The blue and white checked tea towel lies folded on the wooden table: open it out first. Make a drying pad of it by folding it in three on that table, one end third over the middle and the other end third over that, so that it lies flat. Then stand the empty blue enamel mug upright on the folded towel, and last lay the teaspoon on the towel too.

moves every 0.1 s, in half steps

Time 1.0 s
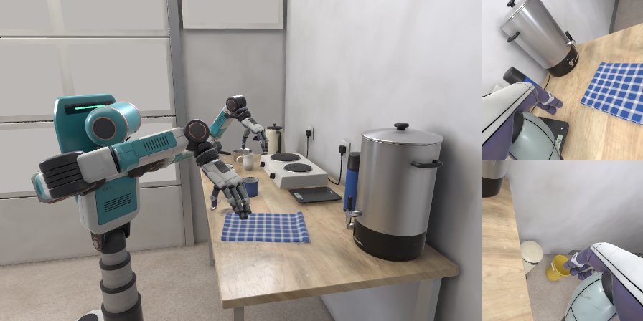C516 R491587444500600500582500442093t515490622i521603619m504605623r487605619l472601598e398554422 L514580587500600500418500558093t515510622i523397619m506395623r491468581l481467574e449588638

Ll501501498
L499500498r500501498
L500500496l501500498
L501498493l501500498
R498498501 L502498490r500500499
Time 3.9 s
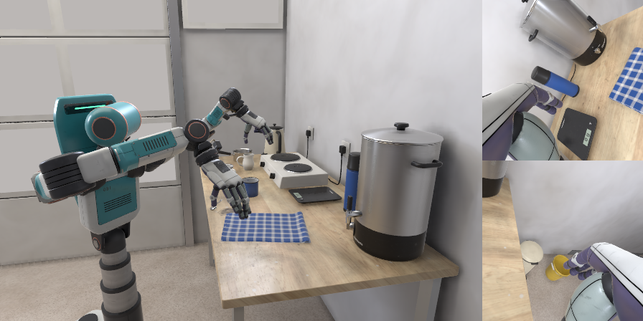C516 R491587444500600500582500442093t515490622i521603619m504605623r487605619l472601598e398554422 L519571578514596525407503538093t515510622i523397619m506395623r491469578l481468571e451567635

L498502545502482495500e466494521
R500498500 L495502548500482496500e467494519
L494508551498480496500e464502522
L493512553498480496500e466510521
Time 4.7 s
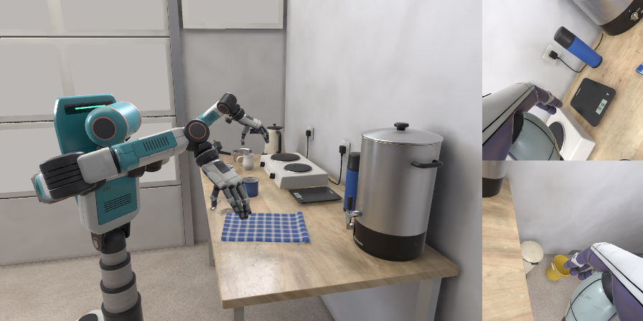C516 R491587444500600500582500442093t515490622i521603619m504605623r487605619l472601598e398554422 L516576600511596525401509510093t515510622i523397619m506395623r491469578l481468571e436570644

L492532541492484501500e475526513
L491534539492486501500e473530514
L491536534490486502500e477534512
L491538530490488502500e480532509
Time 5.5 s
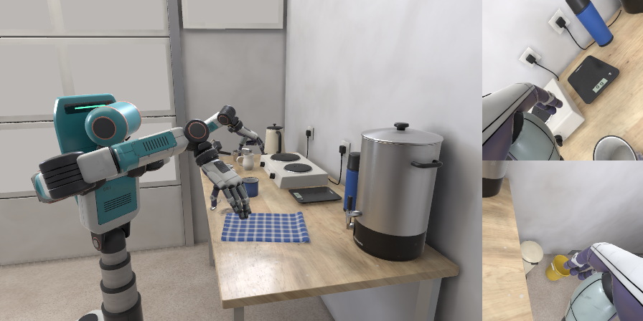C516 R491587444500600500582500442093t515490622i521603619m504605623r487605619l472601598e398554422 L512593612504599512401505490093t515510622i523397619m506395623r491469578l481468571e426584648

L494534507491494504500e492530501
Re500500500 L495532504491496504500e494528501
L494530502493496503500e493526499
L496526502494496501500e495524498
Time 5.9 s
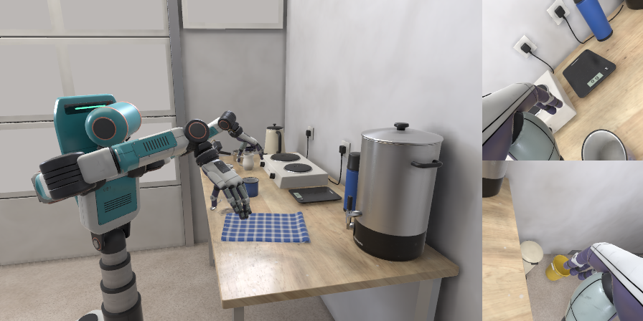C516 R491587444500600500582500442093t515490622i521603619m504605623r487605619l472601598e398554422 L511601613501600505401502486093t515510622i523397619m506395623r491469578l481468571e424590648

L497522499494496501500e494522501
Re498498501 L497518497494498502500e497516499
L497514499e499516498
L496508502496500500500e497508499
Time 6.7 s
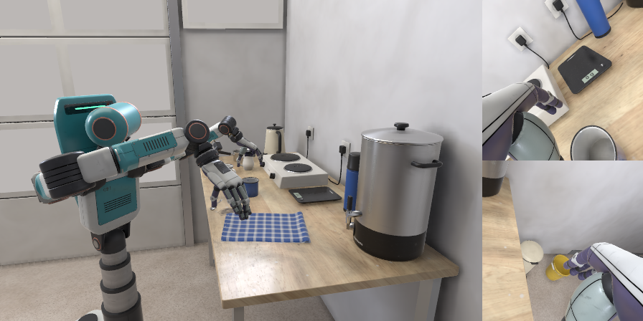C516 R491587444500600500582500442093t515490622i521603619m504605623r487605619l472601598e398554422 L510606612500600500401500484093t515510622i523397619m506395623r491469578l481468571e423595648

hold
L497506503
L498536505
L500568504e473516503
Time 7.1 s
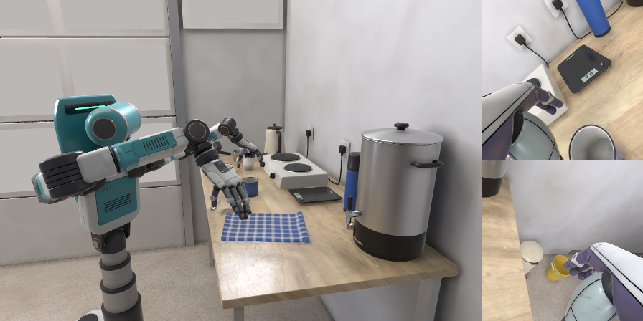C516 R491587444500600500582500442093t515490622i521603619m504605623r487605619l472601598e397554422 L510609613500600500401500484093t515510622i523397619m506395623r491469578l481468571e422595648

L499576503500498500500e471516504
L498570501e477514501
L498560501
R500498500 L500550500
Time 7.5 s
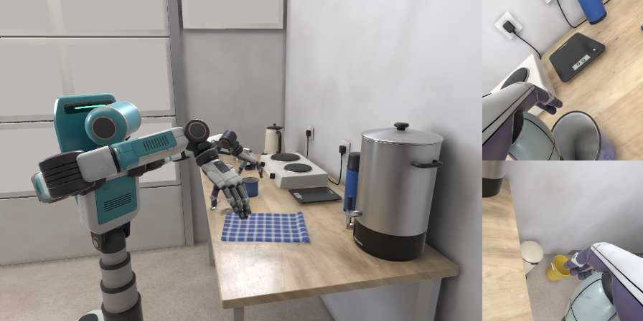C516 R491587444500600500582500442093t515490622i521603619m504605623r487605619l472601598e397553422 L510625613500600500401500483093t515510622i523397619m506395623r491469578l481468571e417599648

L498548501
L500542500
L500524500
hold
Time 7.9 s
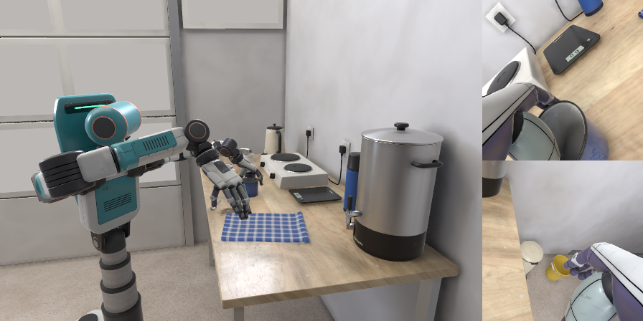C516 R491587444500600500582500442093t515490622i521603619m504605623r487605619l472601598e397553422 L510634613500600500402500483093t515510622i523396619m506395623r491469578l481468571e414599649

hold
L498498501
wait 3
L498498501
hold
hold
L500498500t500498500i500502501m500502500
Lt500495500i500504502m500505500
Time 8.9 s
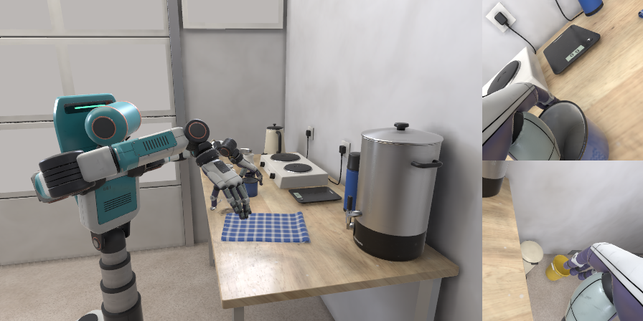C516 R491587444500600500582500442093t515490622i521603619m504605623r487605619l472601598e397553422 L510633613500600500402500483093t515509622i523397619m506395623r491469578l481468571e414599649

Lt500495500
Lt500495500i500499500m500505500
Lt500501500m500505500
Lm500505500
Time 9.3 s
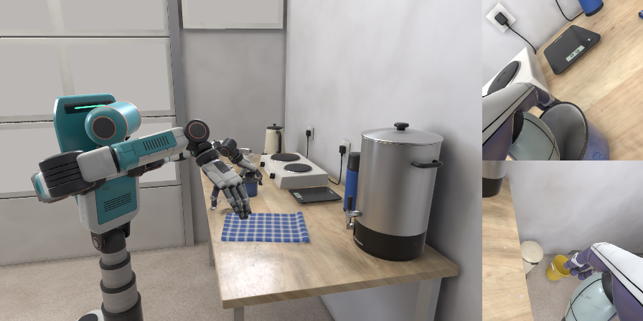C516 R491587444500600500582500442093t515490622i521603619m504605623r487605619l472601598e397553422 L510633613500600500402500483090t515505622i524397619m506402623r491469578l481468571e414599649

Lt500502500m500505500
Lm500505500
Lm500505500
Lm501505500
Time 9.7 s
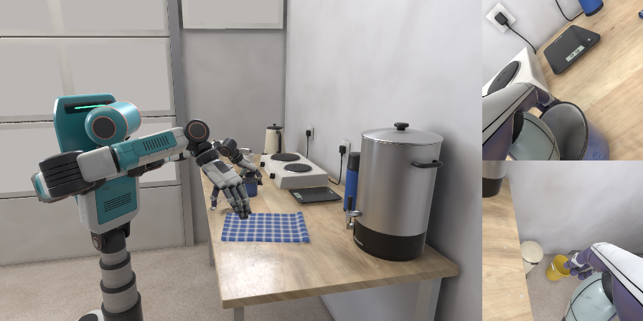C516 R491587444500600500582500442093t515490622i521603619m504605623r487605619l472601598e397553422 L510633613500600500402500483089t515507622i524397619m506408623r491469578l481468571e414599649

Lm501505500
Lm500505500
Lt500494501i500503501m500502500
Lt500484502i500507502m500506500r500501496l501500497
Lt500476501i500510503m500511499l502501496
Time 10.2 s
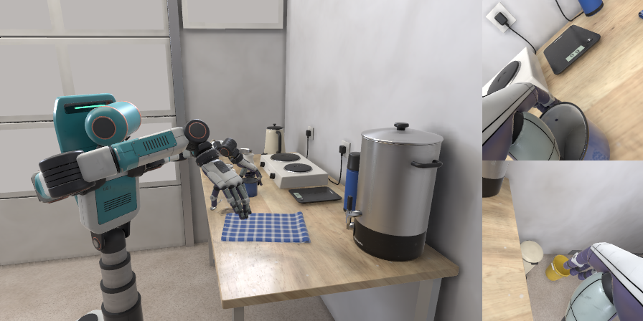C516 R491587444500600500582500442093t515490622i521603619m504605623r487605619l472601598e397553422 L510633613500600500402500483084t515503622i524399620m506411623r491469577l481468570e414599649

Lt500477500i500509502m500513498r500501496
Lt500478500i499510502m500516498r500501496l502500496
Lr500501496l502500496
Lr500501496l501500496
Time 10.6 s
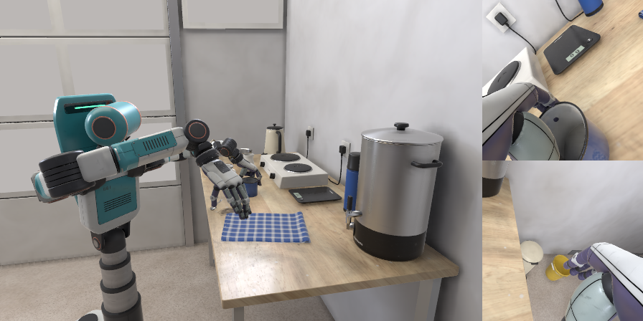C516 R491587444500600500582500442093t515490622i521603619m504605623r487605619l472601598e397553422 L510633613500600500402500483079t515501622i524403621m506411623r492471572l483469563e414599649

Li499506501r500501496l501501496
hold
L499496503r500501496l501500496
L502480510e502504499
L504464520r500500496e502506499
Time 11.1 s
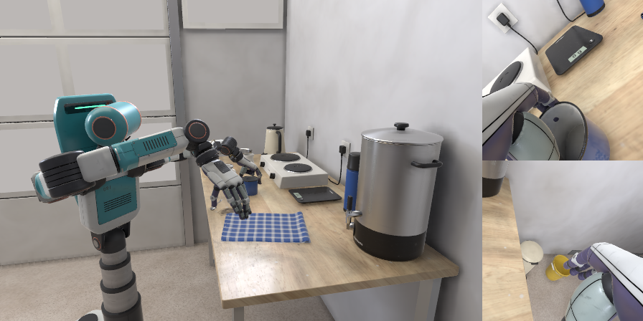C516 R491587444500600500582500442093t515490622i521603619m504605623r487605619l472601598e397554422 L511631615500600500402500483078t515501622i524404621m507411623r492472567l484469558e414599649

L508466538
L511476556
L515486574r500500497
L517494584e494502501
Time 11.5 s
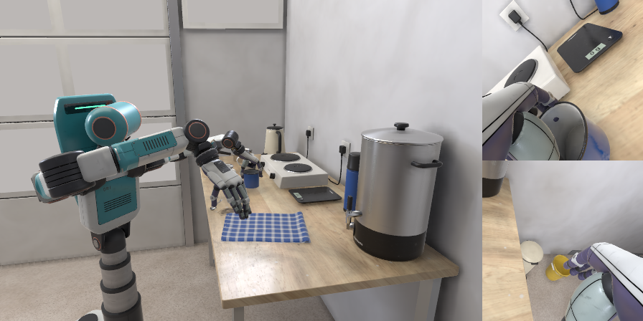C516 R491587445500600500582500442093t515490622i521603619m504605623r487605619l472601598e398554422 L513626628500600500401500483078t515501622i524404621m507411623r492472565l484469557e413599649

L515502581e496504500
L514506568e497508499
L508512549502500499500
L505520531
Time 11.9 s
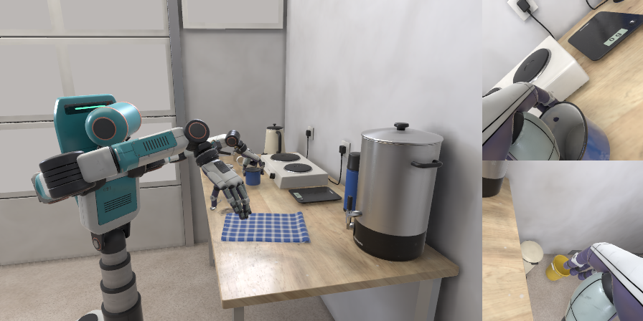C516 R491587445500600500582500442093t515490622i521603619m504605623r487605619l472601598e398554422 L516629641500600500401500483078t515500622i524404621m507411623r492472565l484469557e413600649

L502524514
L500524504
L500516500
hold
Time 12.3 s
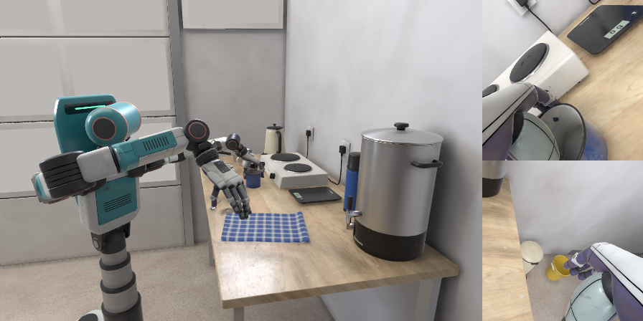C516 R491587444500600500582500442093t515490622i521603619m504605623r487605619l472601598e398554422 L516633642500600500401500483075t516498623i523407622m507411623r492472565l484469557e412601649

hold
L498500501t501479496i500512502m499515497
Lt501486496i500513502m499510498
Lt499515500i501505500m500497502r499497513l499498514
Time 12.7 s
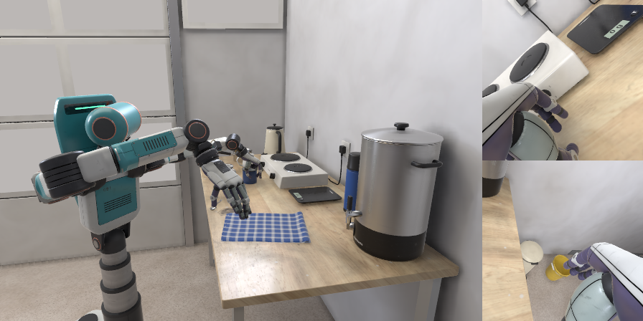C516 R491587444500600500582500442093t515490622i521603619m504605623r487605619l472601598e398554422 L516633642500600500401500483030t516471620i523419624m506433620r492472565l484469557e412601649

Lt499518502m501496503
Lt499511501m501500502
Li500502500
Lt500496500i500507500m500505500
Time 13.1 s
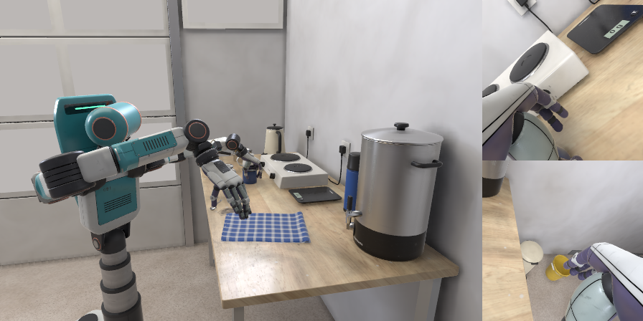C516 R491587444500600500582500442093t515490622i521603619m504605623r487605619l472601598e398554422 L516633642500600500401500483046t515486622i524418623m507431623r491469579l482467570e412601649

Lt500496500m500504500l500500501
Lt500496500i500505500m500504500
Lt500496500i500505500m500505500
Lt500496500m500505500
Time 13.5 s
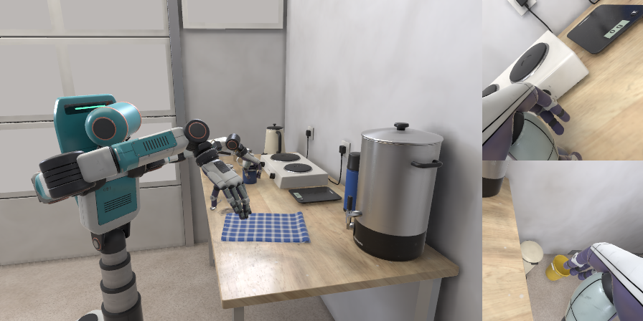C516 R491587444500600500582500442093t515490622i521603619m504605623r487605619l472601598e398554422 L516633642500600500402500483035t515481622i524426623m507437623r491469579l482468570e412601649

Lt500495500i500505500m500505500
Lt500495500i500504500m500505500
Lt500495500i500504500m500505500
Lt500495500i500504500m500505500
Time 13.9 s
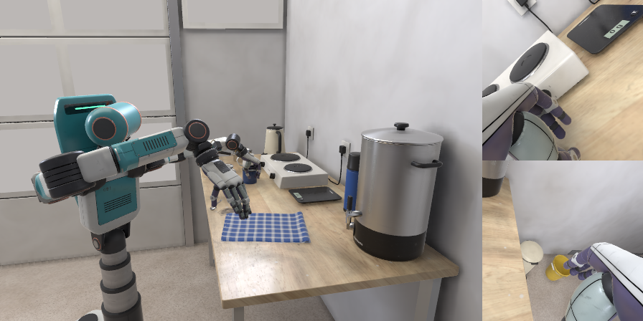C516 R491587444500600500582500442093t515490622i521603619m504605623r487605619l472601598e398554422 L516633642500600500401500483024t515475622i524431623m507443623r491469579l482468570e412601649

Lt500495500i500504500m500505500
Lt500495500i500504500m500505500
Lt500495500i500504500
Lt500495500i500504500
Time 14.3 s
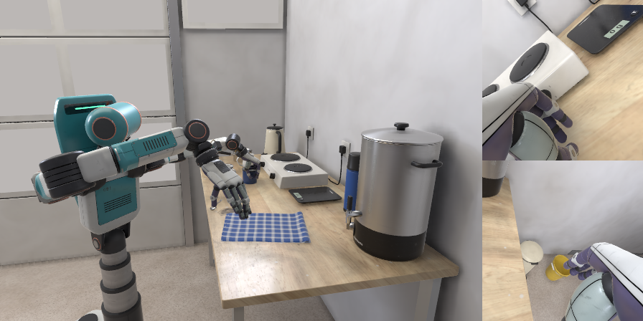C516 R491587444500600500582500442093t515490622i521603619m504605623r487605619l472601598e398554422 L516633642500600500401500483012t515470622i524436623m507449623r491469579l482468570e412601649

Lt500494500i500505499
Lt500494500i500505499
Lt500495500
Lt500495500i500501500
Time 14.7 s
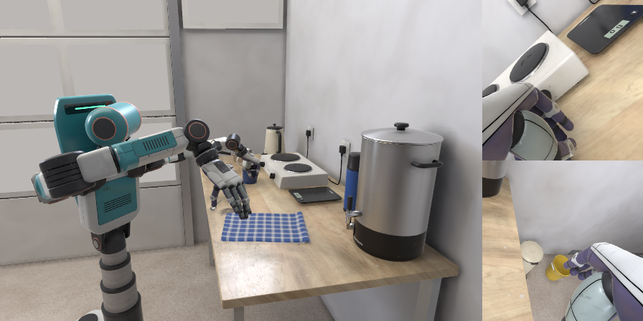C516 R491587444500600500582500442093t515490622i521603619m504605623r487605619l472601598e398554422 L516633642500600500401500483003t515463622i524441622m507449623r491469579l482468570e412601649

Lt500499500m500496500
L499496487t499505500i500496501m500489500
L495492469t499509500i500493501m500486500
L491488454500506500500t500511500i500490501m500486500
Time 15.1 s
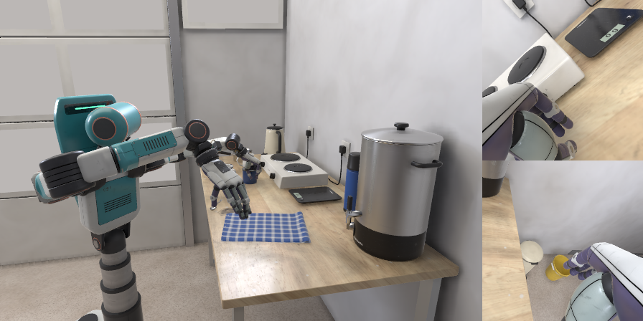C516 R491587444500600500582500442093t515490622i521603619m504605623r487605619l472601598e398554422 L516632638500600500401500483017t515468622i524436623m507437623r491469579l482468570e412600649

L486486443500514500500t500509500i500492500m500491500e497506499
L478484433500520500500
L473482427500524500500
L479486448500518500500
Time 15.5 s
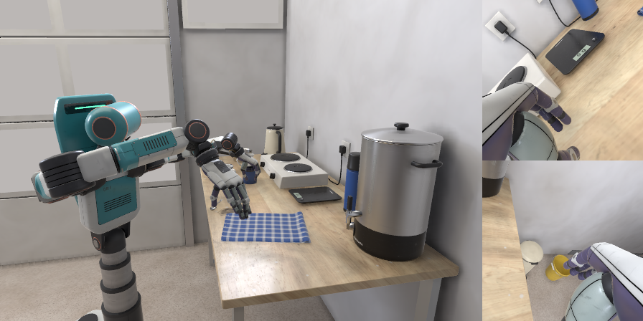C516 R491587444500600500582500442093t515490622i521603619m504605623r487605619l472601598e398554422 L511629623500600501400500498030t515475622i524430623m507430623r491469579l482468570e411600649

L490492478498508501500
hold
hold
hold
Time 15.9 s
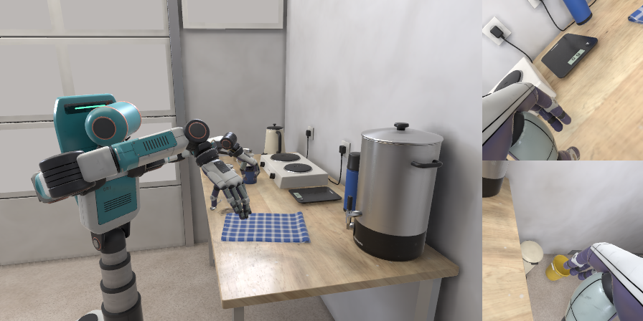C516 R491587444500600500582500442093t515490622i521603619m504605623r487605619l472601598e398554422 L510628622500600500400500500030t515475622i524430623m507430623r491469579l482468570e411600649

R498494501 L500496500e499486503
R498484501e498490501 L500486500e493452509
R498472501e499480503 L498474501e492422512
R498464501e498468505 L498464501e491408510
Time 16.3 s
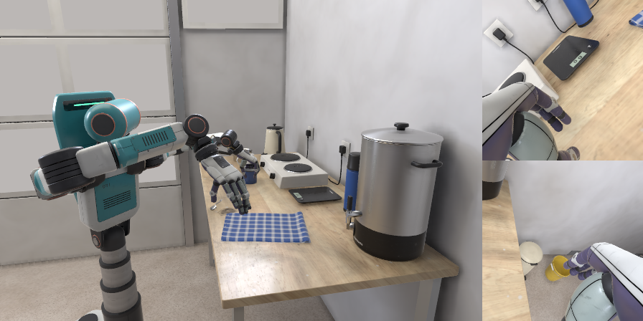C516 R491582445500600500582500442093t515490622i521603619m504605623r487605619l472601598e397551422 L510624622500600500400500500030t515475622i524430623m507430623r491469579l482468570e410591650

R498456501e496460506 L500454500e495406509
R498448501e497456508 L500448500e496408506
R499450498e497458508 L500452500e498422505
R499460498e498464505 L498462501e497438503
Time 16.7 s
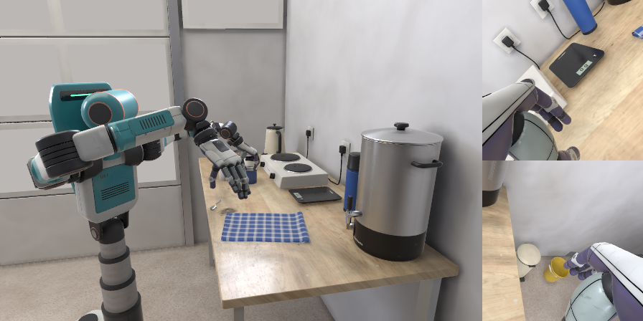C516 R491572445500600500582500442093t515490622i521603619m504605623r487605619l472601598e397542424 L510614622500600500400500500030t515475622i524430623m507430623r491469579l482468570e409571652

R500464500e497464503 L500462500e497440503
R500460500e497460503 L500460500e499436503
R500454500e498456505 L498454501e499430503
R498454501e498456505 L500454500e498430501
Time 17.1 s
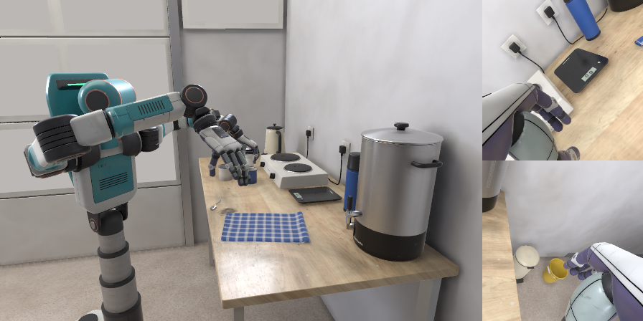C516 R491562445500600500582500442093t515490622i521603619m504605623r487605619l472601598e396533425 L510604622500600500400500500030t515475622i524430623m507430623r491469579l482468570e409557652

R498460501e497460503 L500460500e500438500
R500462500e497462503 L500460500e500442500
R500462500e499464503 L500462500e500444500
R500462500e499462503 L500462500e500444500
